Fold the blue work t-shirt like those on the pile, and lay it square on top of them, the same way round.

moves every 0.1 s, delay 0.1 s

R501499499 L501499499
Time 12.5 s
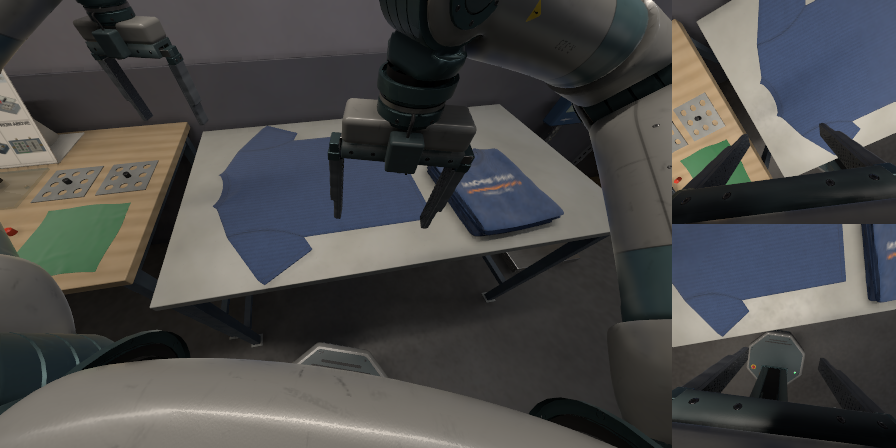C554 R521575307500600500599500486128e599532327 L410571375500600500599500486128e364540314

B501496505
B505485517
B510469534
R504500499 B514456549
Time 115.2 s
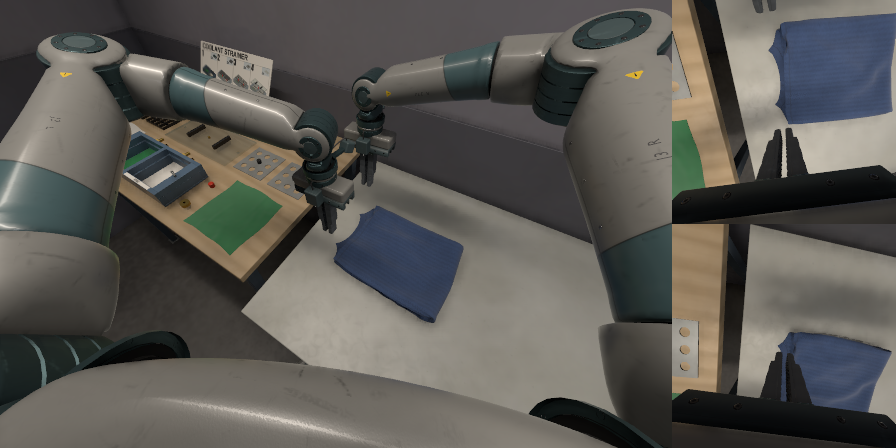C554 R527625379507600496584491446008e584530330 L499625336507600495584491446008e412538345

R501480499e497481502 L501480498e501480501
R501487498e497488502 L501487498e501486501
Re498496502 L500494499
hold
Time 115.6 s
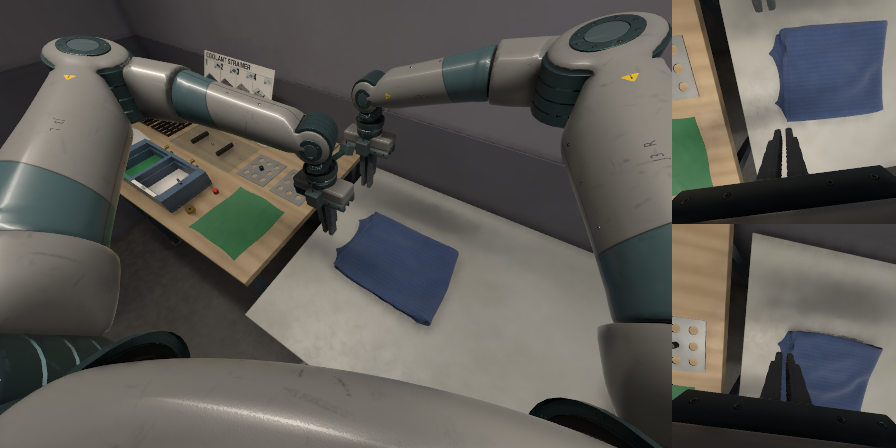C554 R527627380507600496584492446008e584531331 L499627336507600495584491446008e412540346

hold
hold
hold
B500500499
B497499491
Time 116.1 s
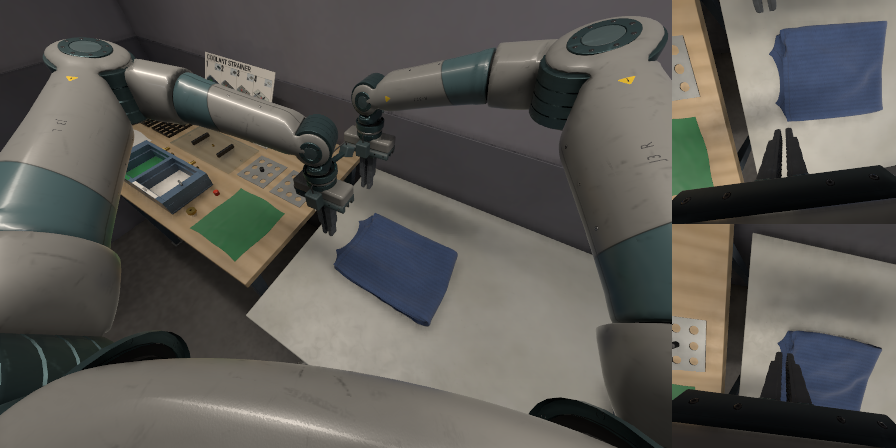C554 R527628379507600495584491446008e584532330 L499628336507600495584491446008e412540346

B494496479
B489494465
B486492453
R503498498 B482490442
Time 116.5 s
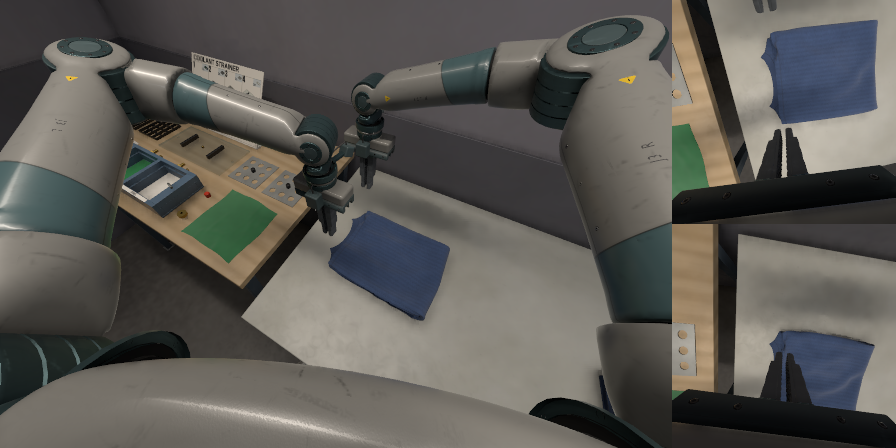C555 R528628379508600495584491446008e588532327 L499628335507600495584491446008e416540346

B479489433
B477488426
B476488421
B475487420
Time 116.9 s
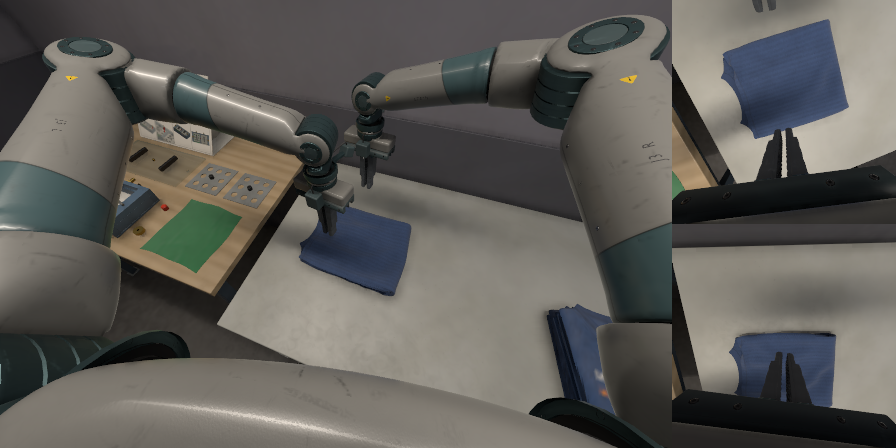C555 R527628379507600495584491446008e588532327 L499628335507600495584491446008e416540346

B475488421
B477488424
B479489429
B481490438
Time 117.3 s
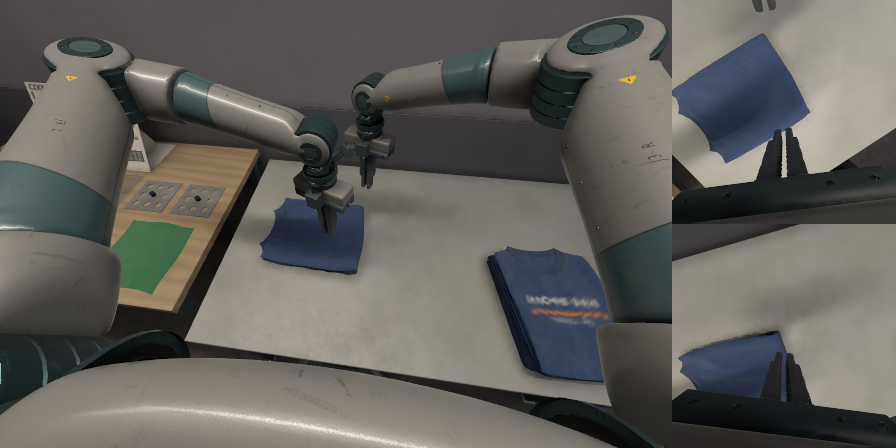C554 R527628380507600496584492446008e587532328 L498628336507600495584491446008e415540347

B484491448
B488493460
B492496473
B496498487
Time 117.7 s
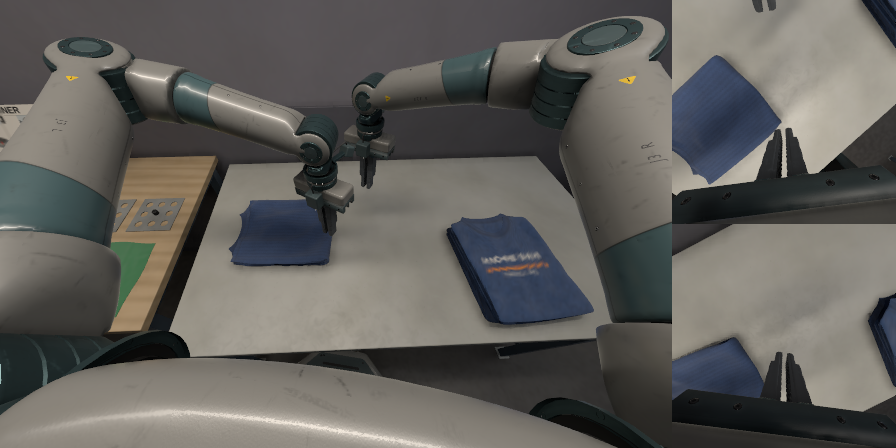C554 R527628380507600496584492446008e584532330 L498628336507600495584492446008e412540346

hold
hold
hold
hold
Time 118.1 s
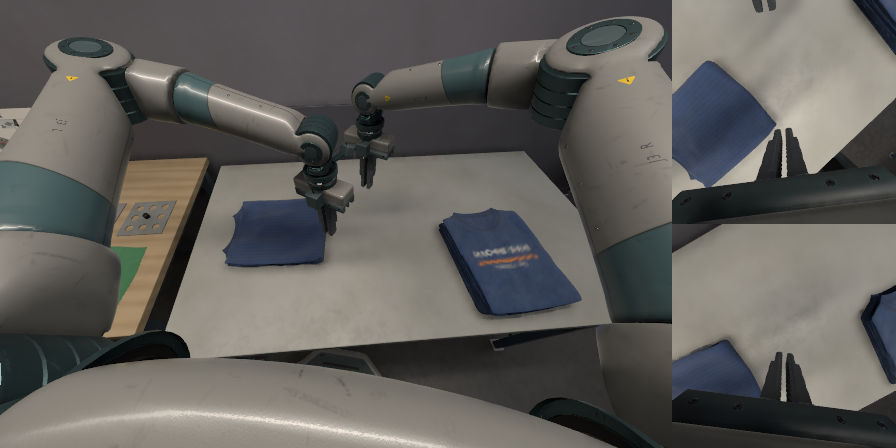C555 R527628380507600495584492446008e584532330 L499628336507600495584491446008e412540345

hold
R504498497501505500500 L496499499501504500500
R507499496501509501503 L490500501501509501503
R511499496501513501500 L484500503501513501500
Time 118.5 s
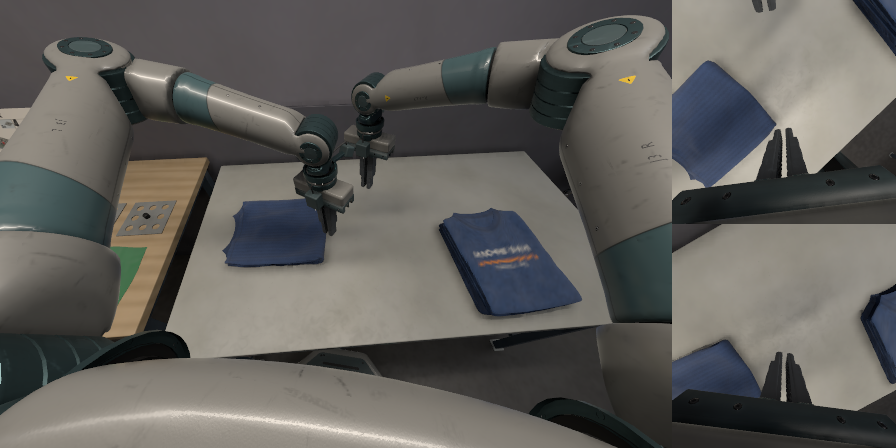C554 R528628379507600496582492444008e585532330 L498628336507600495583492445008e411540345

R512499495501514501500 L482500503501514501500
R513499494501515501500 L482500503501515501500
R513500492501515501505 L481500504501515501505
R514500491501516501500 L479500506501516501500
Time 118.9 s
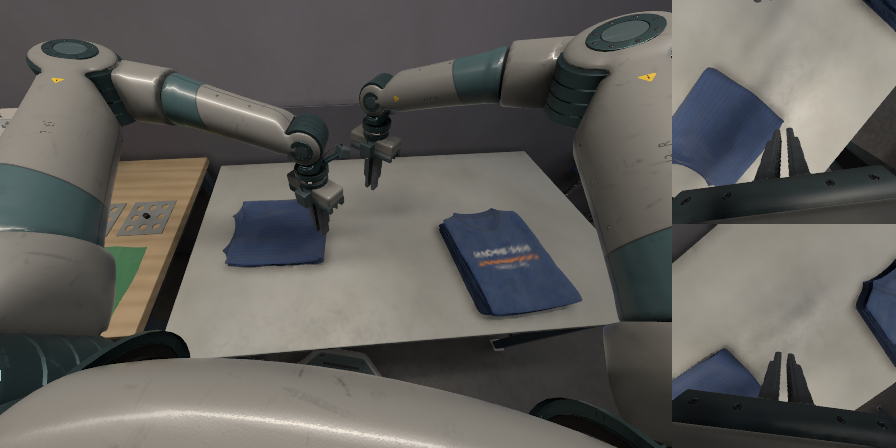C554 R532628378505600496572494431016e590530329 L492628337505600495572493431016e406540343

R513500490501516501500 L478499508501516501500
R513500490501516501500 L479500509501517502500
R512501489500516502505 L480500510501517502505
R511501487500517502500 L480500511501517502500
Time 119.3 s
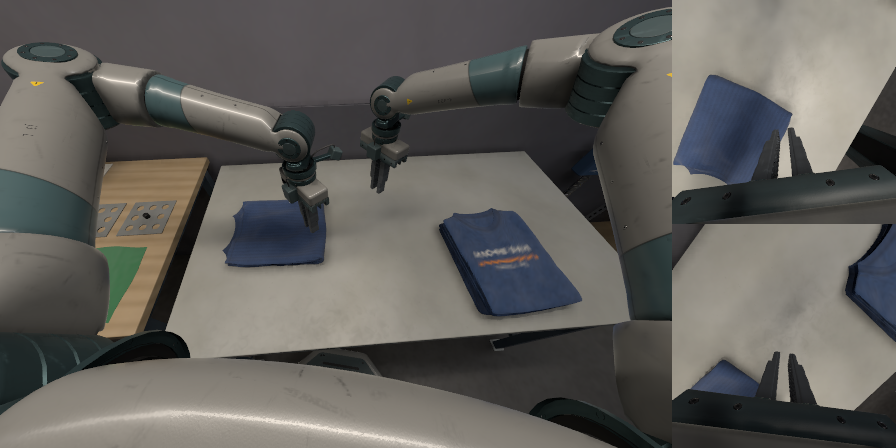C554 R536628375503600496558495418021e596529327 L484628340503600495557494418021e400540341

R511501487500518502503 L480500513501517501503
R509501485500518501500e511494495 L480501514501517501500e488499494
R508502485500518501503 L481502515501518501503
R506503484500518501500 L482503516500518502500
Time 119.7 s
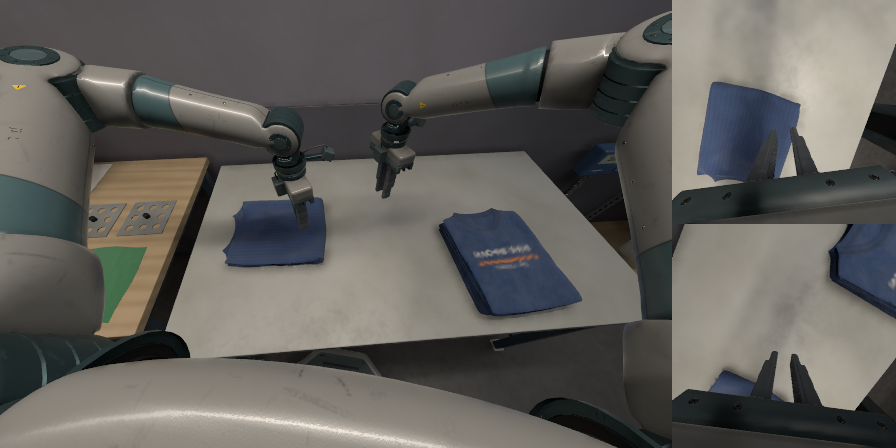C554 R539629371501600496539496408027e601527325 L477629345501600496539496408027e394540338

R505503483500518501504 L483504517500518502504
R504504483500518501500 L485504519500518502500
R503504482500519502503 L487504521501519501503
R500505482500519502500 L488504522501519501500
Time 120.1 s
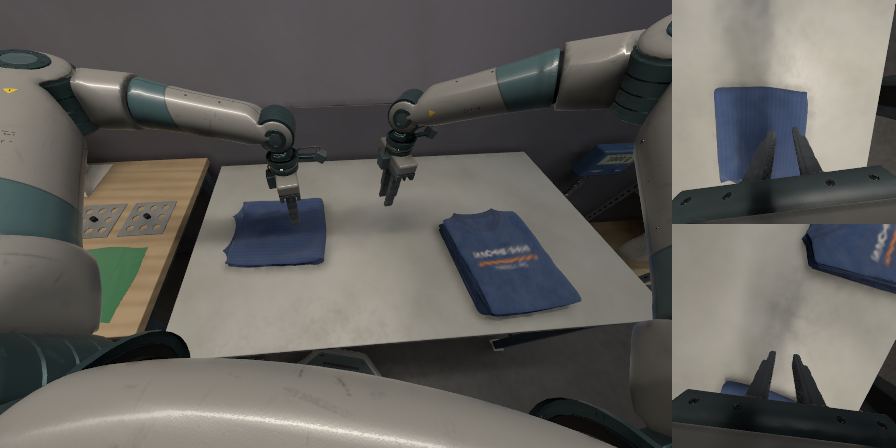C554 R541631366499600497518497402034e605526323 L472631351498600496519496402034e392542337

R498505481500519502504 L489505522500519502504
R495506480499519502500 L492506522500519502500
R494507480499519502503e499497499 L494507523500520502503
R492507480499519502500e497497500 L496507524500520501500e510503505
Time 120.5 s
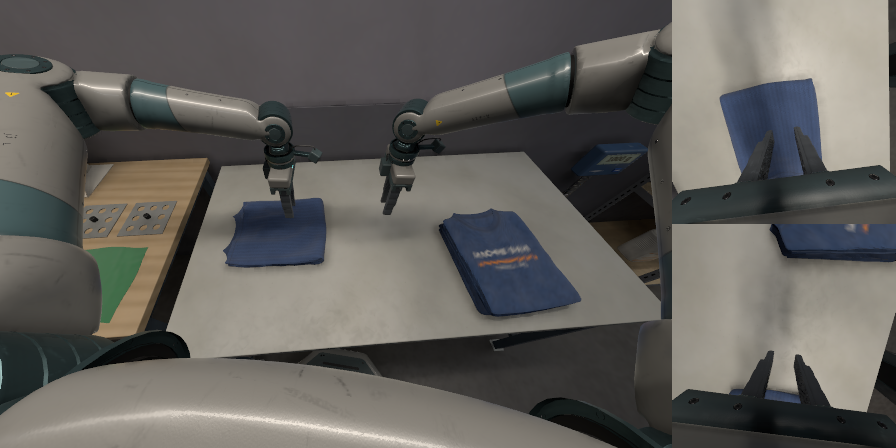C554 R540633359495600497495497400041e607525322 L468633360496600496495496400041e393543338

R490507480499519501504 L497507524500519502504
R488508480499519501500 L498507524500519502500
R486509481499520501504 L500509523499519502504
R484510482499520502500 L502510523499519501500
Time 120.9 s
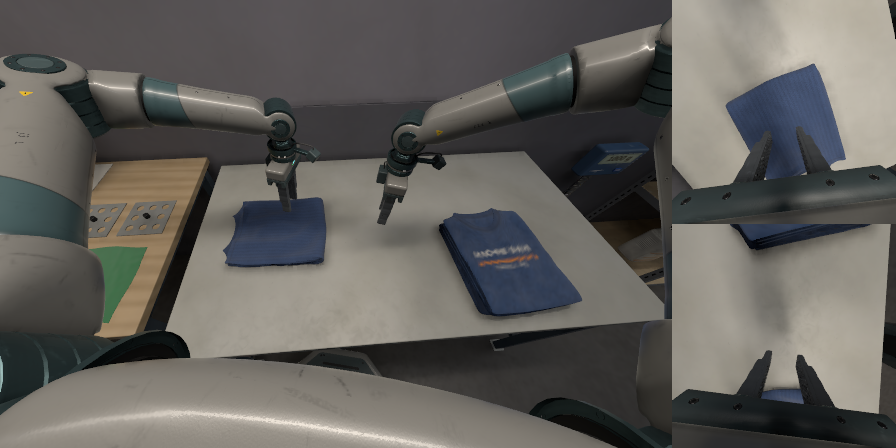C554 R536636353493600497473495404049e605523322 L467636368493600496472495404049e397544340

R483511483498519502503 L504510523499519501503
R481511483498519502500 L506510522500519501500
R479511483498519502500e490511507 L507511521499519502500
R477511484499519502500e492517508 L509511519499519502500
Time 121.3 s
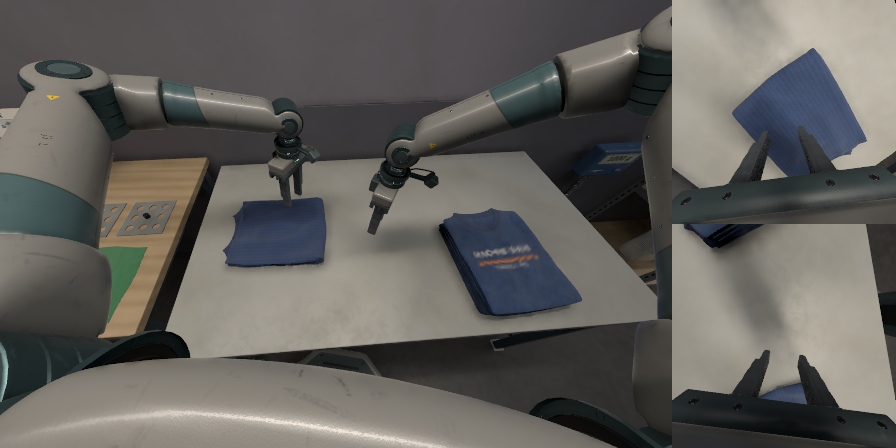C554 R530640347491600497451493413052e601524324 L468639376491600496451492413052e402547343

R476511486498519502500e491519508 L510512518499519502500
R475511488498518502500 L512512516499519501500
R475512489498518502500 L512513515499519501500
R474512490498518502500 L513512514499518501500e526508509
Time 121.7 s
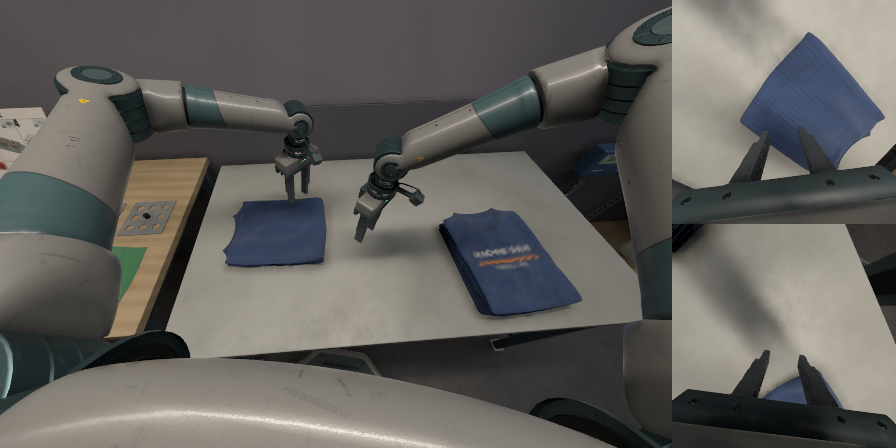C554 R522643343488599497433490426052e596528326 L471644383488599496433489427052e410550345

R474513491498518502500 L513512513499518502500
R474514492498518502500 L514512511499518502500
R475514493498518502500 L515512510498518502500
R475513495498517502500 L516511509498517501500
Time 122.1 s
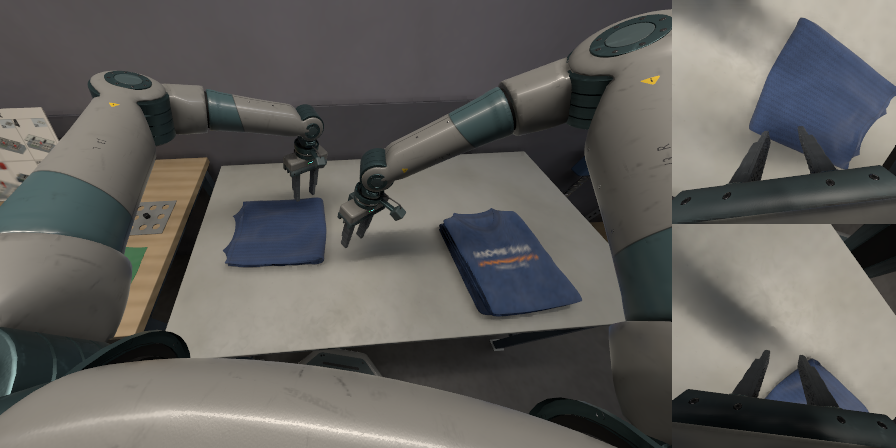C554 R513649340486599497419487443052e589532329 L476649387485599497419486443052e418553348

R475512496498517502500 L516511508498517501500
R475512497498516502500 L516511505498516501500
R476511498498516502500 L515510504498516502500
R476511499498516502500 L515509502498516501500
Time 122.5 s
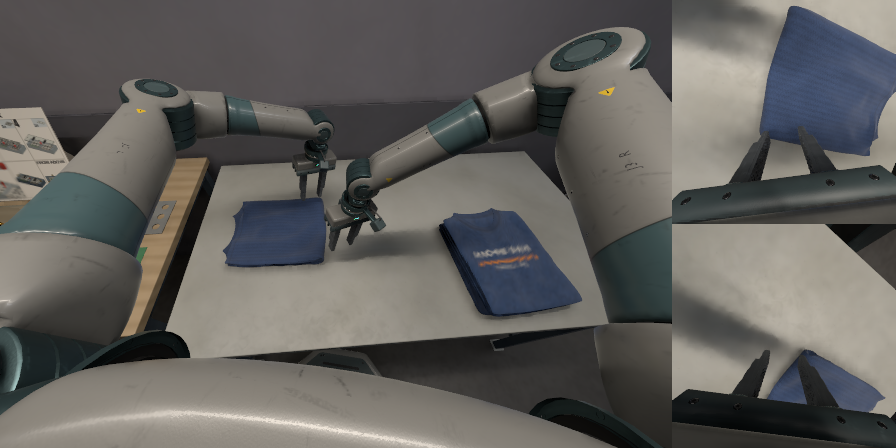C555 R504653339483599498409484461052e582537332 L481653390483599497409483461052e426556349

R477510500498515501500e480512505 L515509501498515501500
R478509501498515501500e481511504 L514510500498515501500
R480508500497514501500e484511503 L513509501498514502500
R483507501498514502500e488511502 L511508500498514502500e520507501
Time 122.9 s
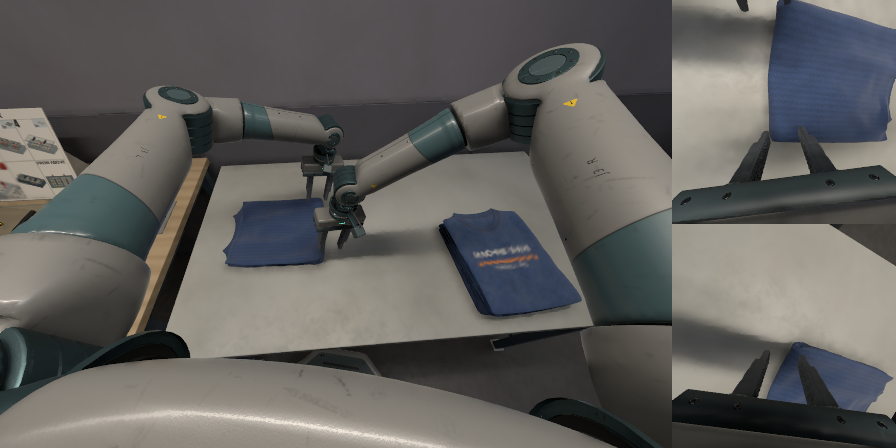C554 R496657340482598498404482479052e576540333 L486657391481598497404481479052e432559350

R486505501498513502500 L510506499498513501500e517505501
R491503501499509501500 L507504498
L503502498
L501500499500501500500
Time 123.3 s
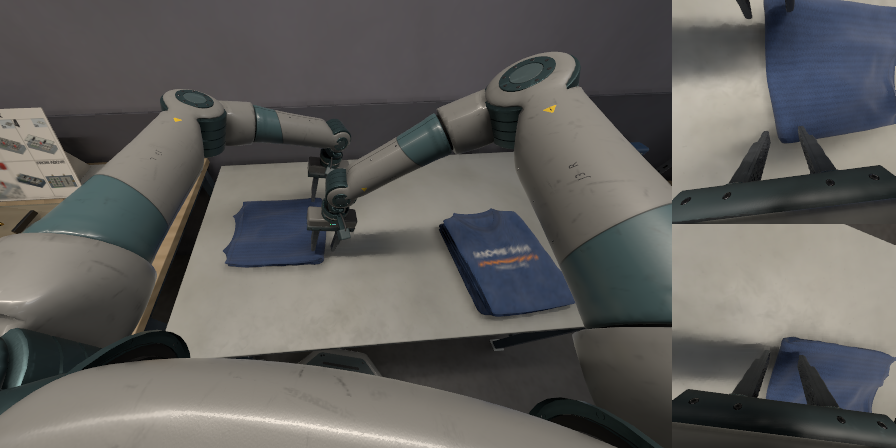C555 R491659340480598498402480492052e572543334 L489660391480598498402480492052e436560350

hold
R500499499
hold
R500500498 L500500498
R500502498 L500501498
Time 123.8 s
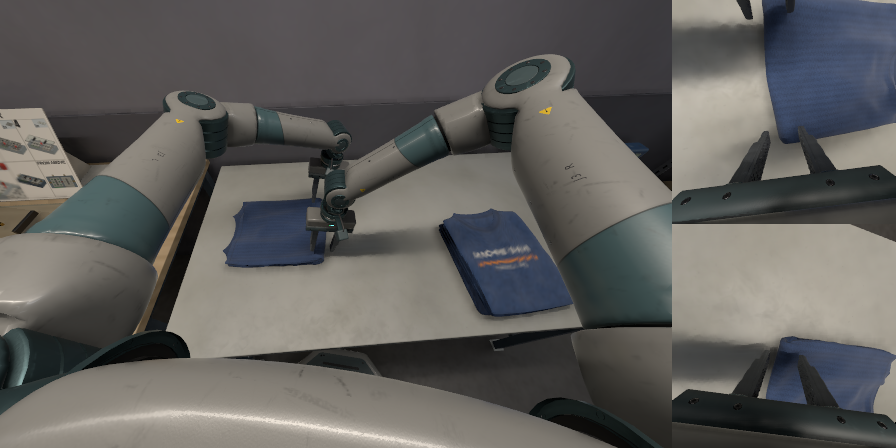C555 R491660340480598498402480493052e572543334 L489660391480598498402480493052e436561350

R500505498 L499504498
R501507499 L500506499
R501509499 L499509499
R500510499 L500511499
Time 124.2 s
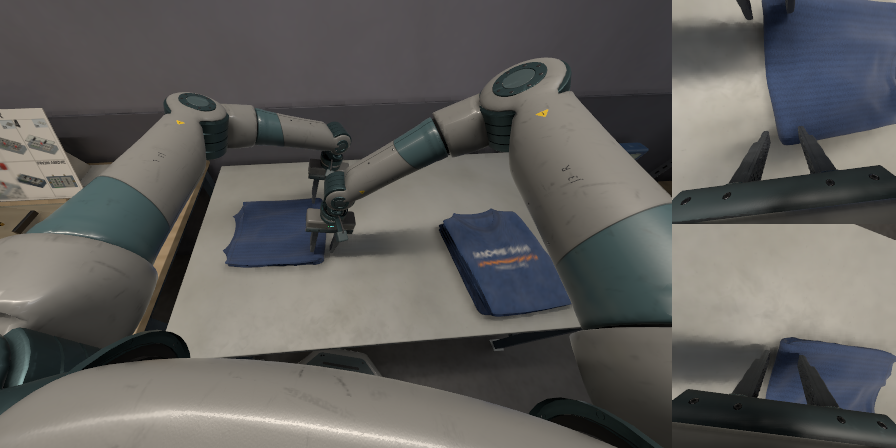C554 R491662340480598498402480493052e572544334 L489661391480598498402480493052e436562350

R499512498 L499512498
R499513498 L499512498
R499513498 L499512498
R499512499 L499511498
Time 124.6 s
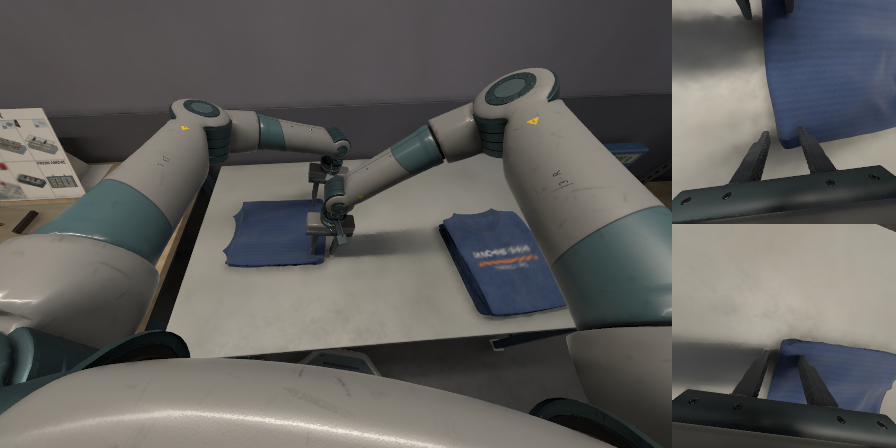C555 R491666340480598498402480493052e571548334 L489666391480598498402480493052e437565350

R499510499 L499510498
R500509499 L499509498
R501507499 L500507499
R501504499 L500504499
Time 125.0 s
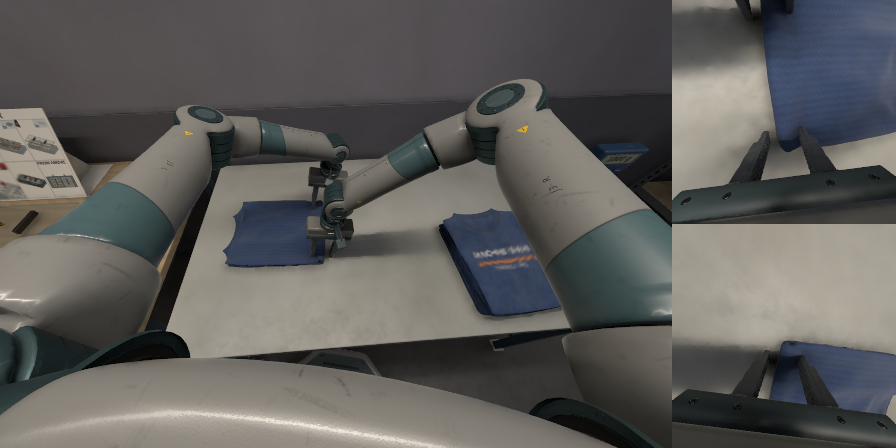C555 R490670340480598498402480493052e570551334 L488670391480598498402479493052e437567350

hold
L500501499
hold
hold
R499501498500500501496 L499501499500500500496
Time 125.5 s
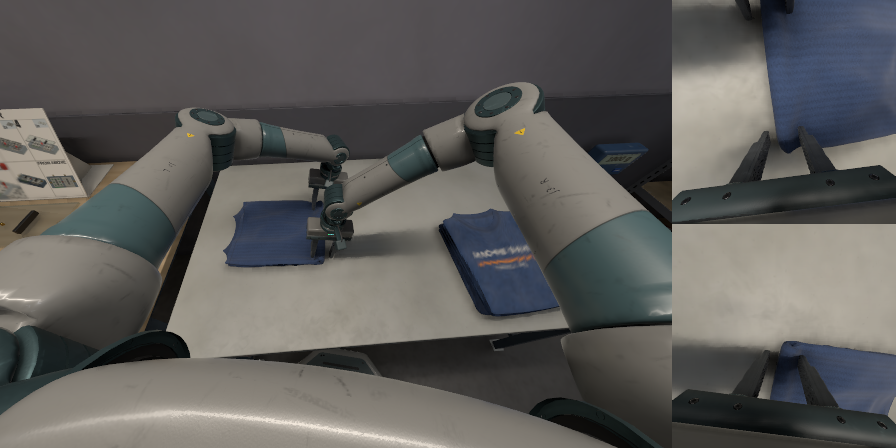C554 R491670340480598498402480493052e570551334 L488670391480598498402480493051e437568350

R498501498500500501491 L498501499500500500491
R497501498 L497500499
R497500498500500500495 L497500498500500500495
R496500498 L496500498
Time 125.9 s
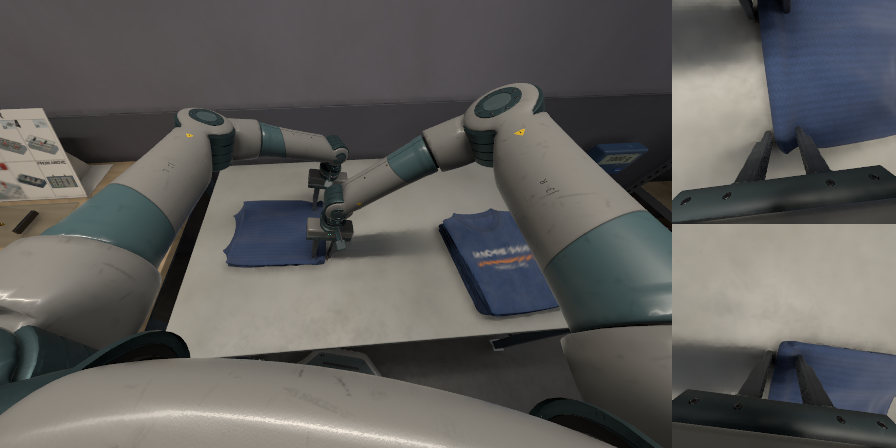C554 R490670340479598498402479493038e570552334 L487670391480598498402480493038e436568350

R497499498500500500495 L497499498500500500495
R497499499 L496499499
R498499499500500500495 L497499499500500500495
R497499499 L497499498
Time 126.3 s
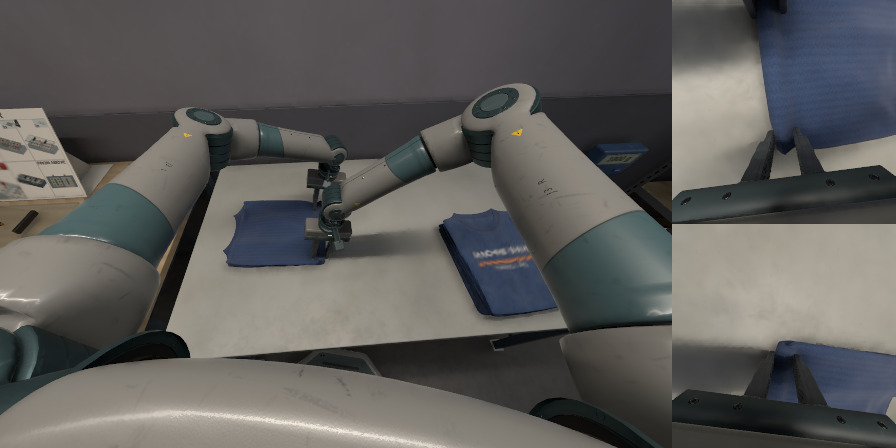C554 R489670340479598498402479493029e569552334 L486670391479598498402479493029e435568350

R497499499500500500494 L497499498500500500494
R497499499 L497500498
R497500499500500500495 L497500499500500500494
R497500499 L497500499
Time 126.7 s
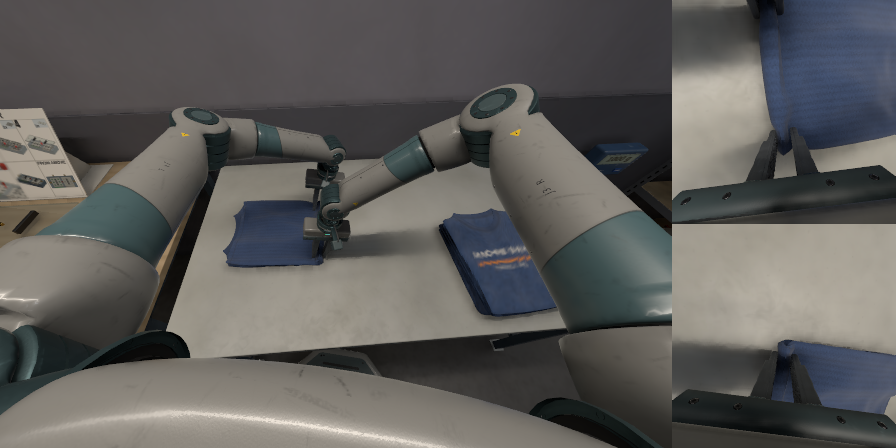C554 R488670340479598498402479493020e568552334 L485670390479598498402479493020e435567350

R496500499500500500494 L497500499500500500494
R496499498 L496500499
R496500498500500500494 L496500499500500500494
R497500498 L496500499
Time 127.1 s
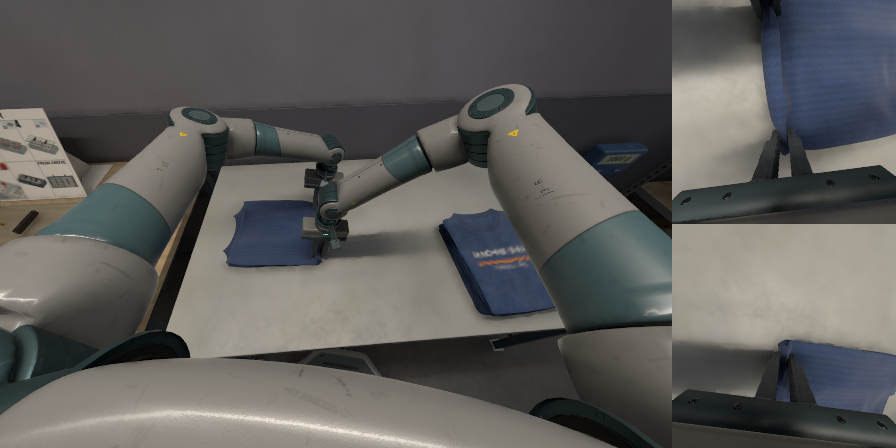C554 R486670340479598498402479493013e567552335 L484670391479598498402479493012e433567350

R497501498 L496501499e500499500
hold
hold
hold
